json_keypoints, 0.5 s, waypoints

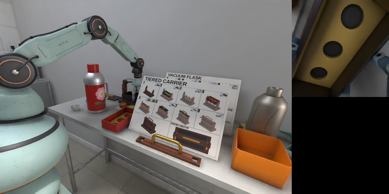R 589 -277 917, 12 -3 -99, 96 -24 12, 109, tips 0 -79 146, 37 37 148, -42 37 150. Base. Camera -342 -585 1238, 91 25 -32, 27 -96 3
{"arm": {"points": [574.4, -273.6, 1036.4, 526.5, -261.7, 909.4, 651.0, -292.8, 925.3], "thumb": [0.0, -79.2, 146.1], "index": [37.0, 37.1, 147.9], "middle": [-42.1, 37.4, 149.9]}, "base": [0.0, 0.0, 0.000]}

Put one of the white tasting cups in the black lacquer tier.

{"arm": {"points": [575.3, -272.7, 1035.0, 510.9, -257.9, 906.2, 667.1, -296.4, 925.6], "thumb": [0.0, -87.5, 143.8], "index": [75.7, 42.9, 144.1], "middle": [-75.4, 43.3, 144.8]}, "base": [-0.6, 0.3, 0.000]}
